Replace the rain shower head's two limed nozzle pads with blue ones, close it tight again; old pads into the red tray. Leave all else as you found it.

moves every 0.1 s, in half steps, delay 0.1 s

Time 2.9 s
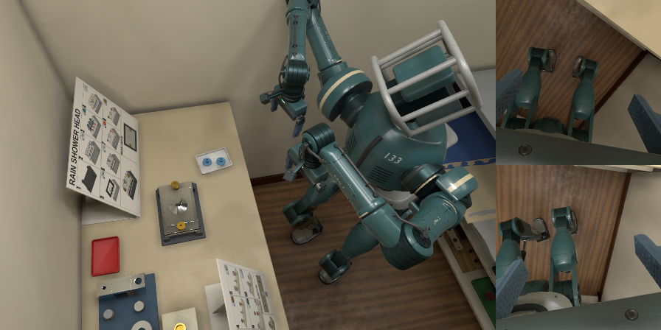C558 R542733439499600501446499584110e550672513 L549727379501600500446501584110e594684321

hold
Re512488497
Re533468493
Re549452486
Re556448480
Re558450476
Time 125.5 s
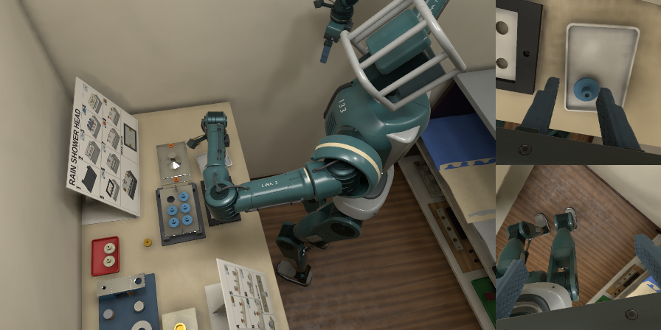C558 R581712502501600500546499589110e652636511 L488783433500600499479500598040e495715360

L510510514
hold
hold
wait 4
L498500498
hold
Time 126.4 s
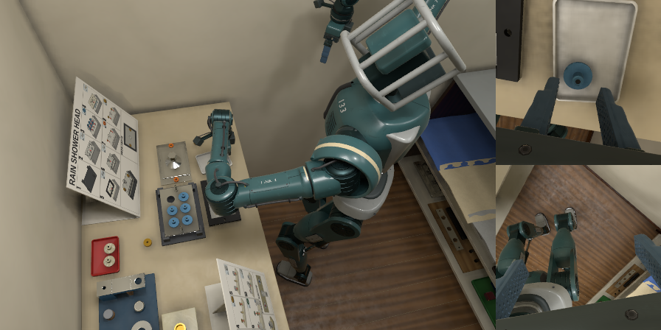C558 R581712502501600500546499589110e652636511 L491785437500600500479500598040e495717364

hold
hold
L500516500500500498486
L500530500500500498484
L500538500500500500500
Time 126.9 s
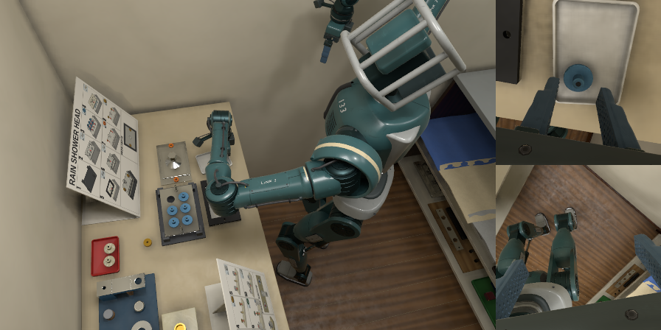C558 R581712502500600500546499589110e652636511 L491787437500600500479500598035e495717363

L500532500
L500520500
hold
hold
L500500500500500500485
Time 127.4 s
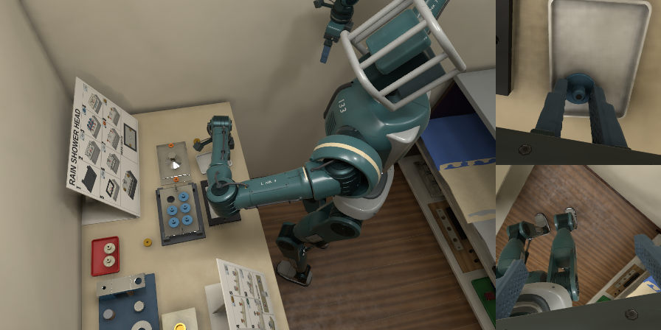C558 R581712502501600500546499589110e652636511 L491793437500600500479500598024e496721364

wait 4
L500500500500500500496
hold
hold
L500484500
L500466500
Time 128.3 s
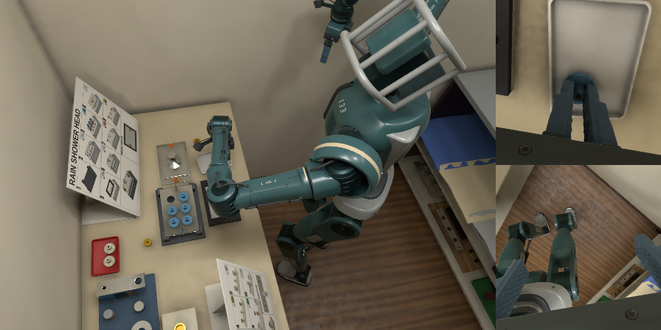C558 R581712502501600500546499589110e652636511 L491793437500600500479500598012e496721364

L498444498
L493428493
L477424476e494458473
L460436457e498458459
L443460438
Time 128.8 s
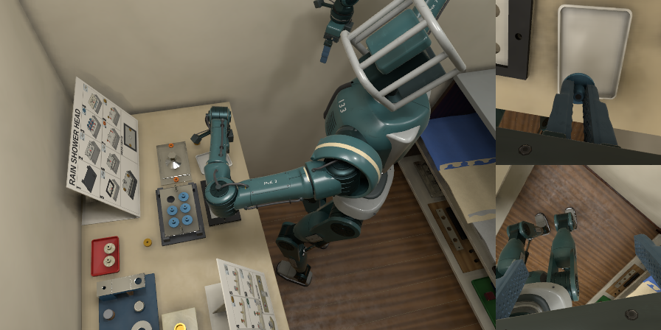C558 R581712502501600500546499589110e652636511 L489778435500600500479500598012e495714361

L432484429
L427496424500498500500
L427500424
L427500424
L427500424
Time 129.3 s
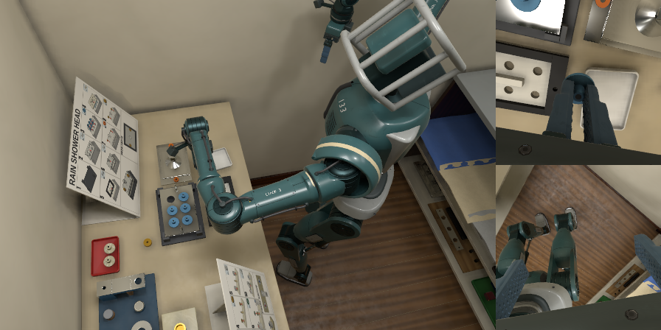C558 R581712502501600500546499589110e652636511 L472773417500600500478500598012e497709347

L425502423e511486469
L429506424
L439520436
L453536450
L472540471
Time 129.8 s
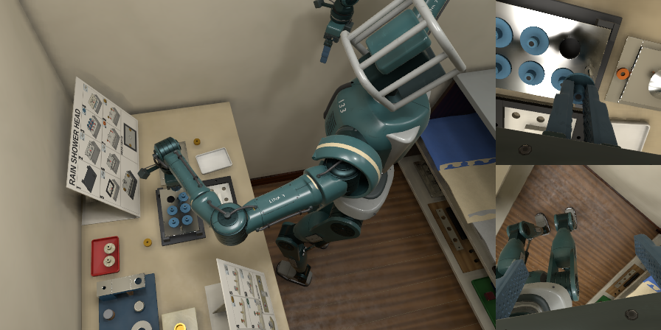C558 R581712502501600500546499589110e652636511 L454775397501600500478500598012e500708340

L487532490
L498520498
hold
hold
hold
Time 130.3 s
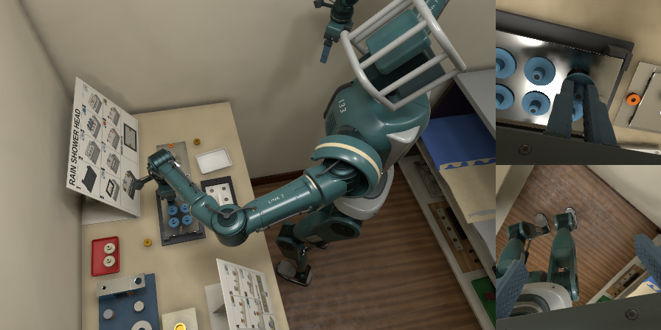C558 R581712502500600500546499589110e652636511 L450781393500600500478500598012e500710340

L500508500
L500516500
L500520500
L500518502
L500516502
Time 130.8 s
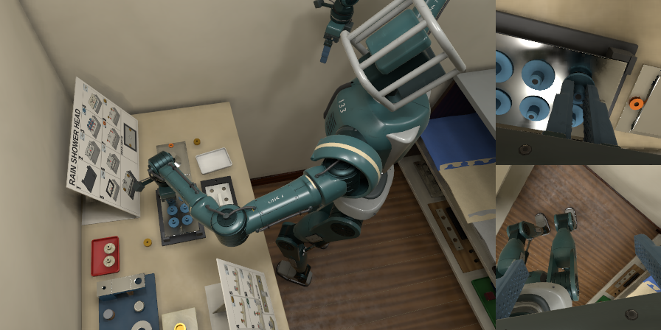C558 R581712502501600500546499589110e652636511 L450785393500600500478500598012e500711341

L500512500
L500508500
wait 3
L500498500500500500514
L500498500500500500507
hold
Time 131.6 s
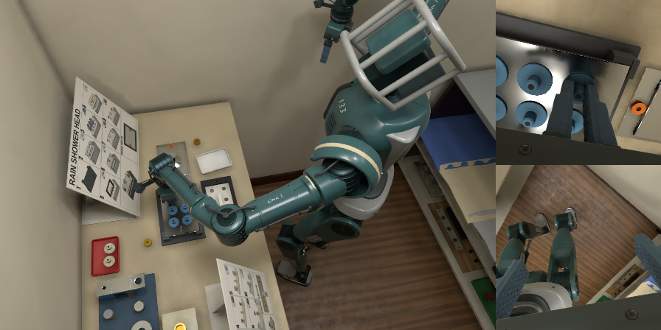C558 R581712502501600500546499589110e652636511 L450787394500600500478500598012e500713341

L500500500
hold
hold
L500504500
L500508500
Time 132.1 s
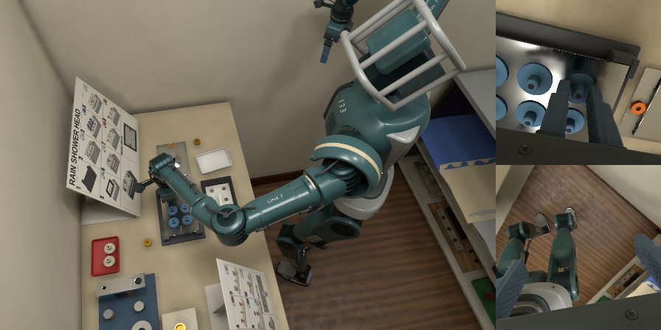C558 R581712502501600500546499589110e652636511 L450787394500600500478500598019e500713341

L500508500
hold
hold
L500488500500500500540
L500470500500500500540
L504446501500500500540
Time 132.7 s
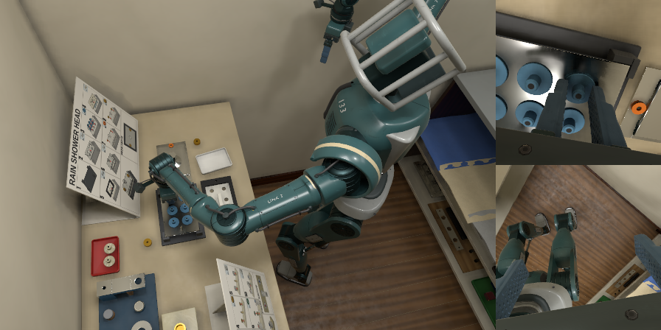C558 R581712502501600500546499589110e652636511 L450787394500600500478500598023e500713342

L514436500500500500532
L538448502
L566470504e516482464
L590488506e521484459
L604496506500498500500
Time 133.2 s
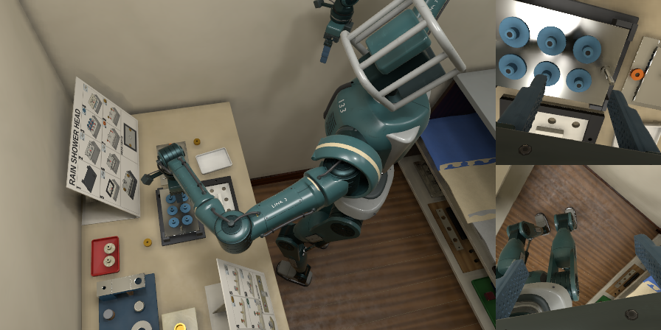C558 R581712502501600500546499589110e652636511 L460774394500600500478500598064e502708335

L610502507
L608502509
L600510508
L584520507
L554544504
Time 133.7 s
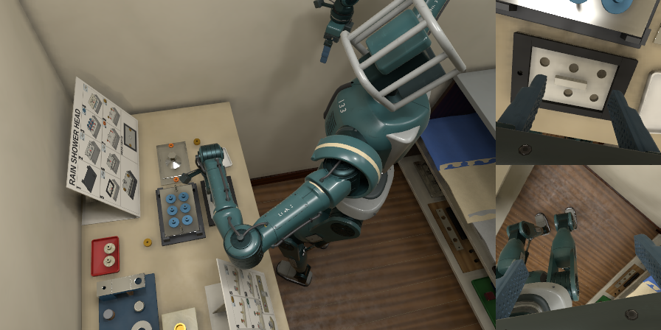C558 R581712502501600500546499589110e652636511 L485774396499600500477500597064e508707326

L526562502
L508558499
L502542500
L500522500
hold
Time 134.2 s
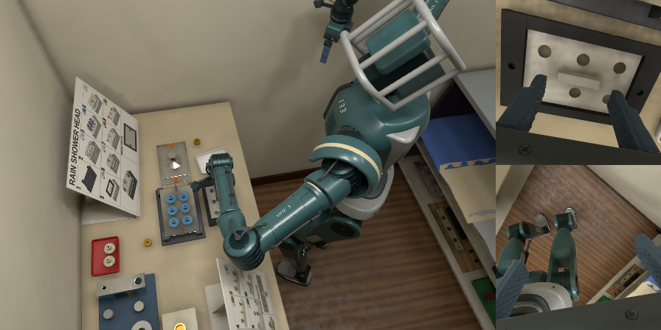C558 R581712502501600500546499589110e652636511 L492787397500600500477500597064e509711326

hold
L500514500500500500495
L500528500
L500534500
L500530500e494502509
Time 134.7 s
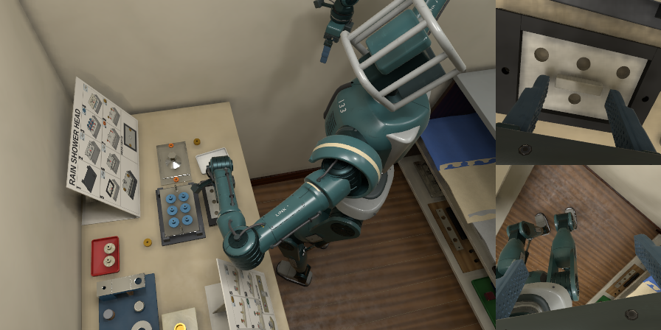C558 R581712502501600500546499589110e652636511 L492790397500600500477500597059e508713327

L500518500e497502506
Le500502502
L500500500
L500500500500500500460
L500500500500500500460
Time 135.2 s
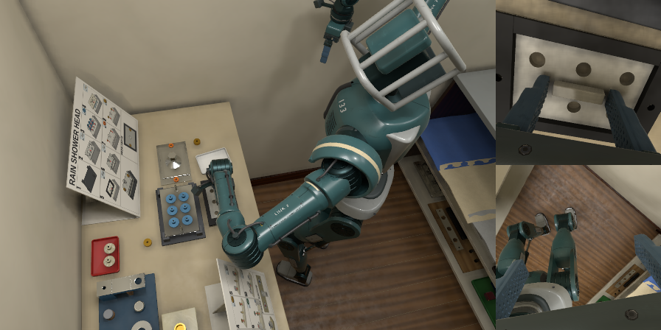C558 R581712502500600500546499589110e652636511 L492794397500600500477500597059e508713328

L500500500500500500460
L500500500500500500460
L500500500500500500490
L500500500500500500490
L500500500500500500490
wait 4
L500490500
L500478500
L496462499
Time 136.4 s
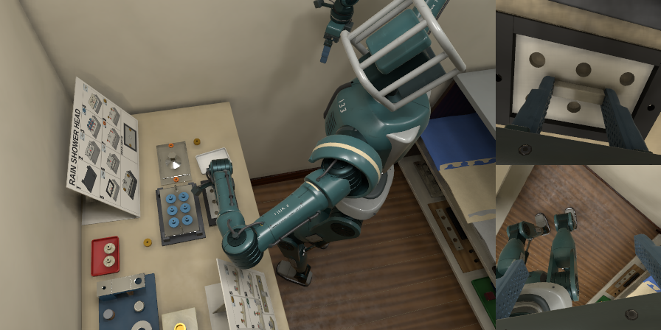C558 R581712502501600500546499589110e652636511 L492794397500600500477500597049e508713328

L490450496
L479442493
L466440487
L446446481
L433456475
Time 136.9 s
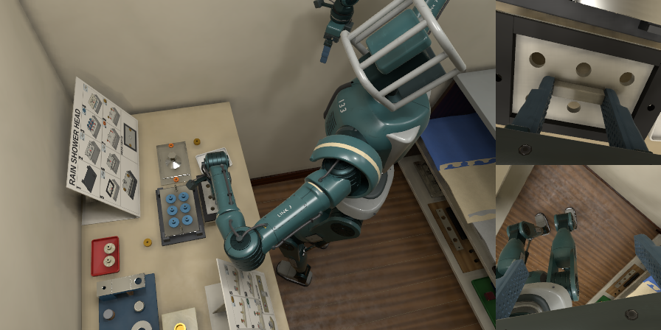C558 R581712502501600500546499589110e652636511 L489783396500600500477500597049e509709325

L423468472
L421476471500502500500
L425484472
L431488475
L443494479e490494513
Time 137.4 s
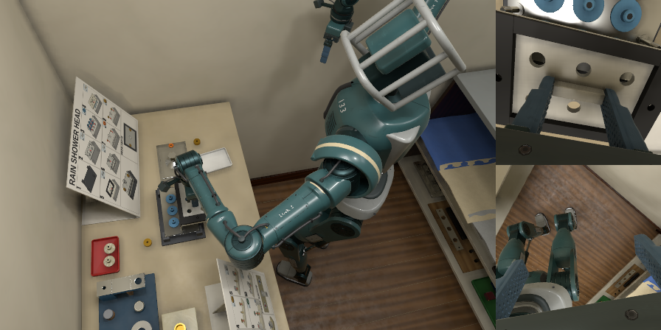C558 R581712502501600500546499589110e652636511 L471774389501600500478500598049e508706326

L454498483e490494513
L469504489
L481508493
L492506497
hold
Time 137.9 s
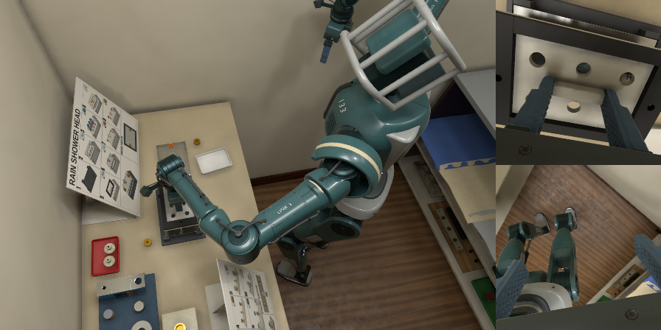C558 R581712502501600500546499589110e652636511 L459774384500600500478500598049e506706328

L500500500
hold
hold
L502502502
L502504502500498500500
L502506502
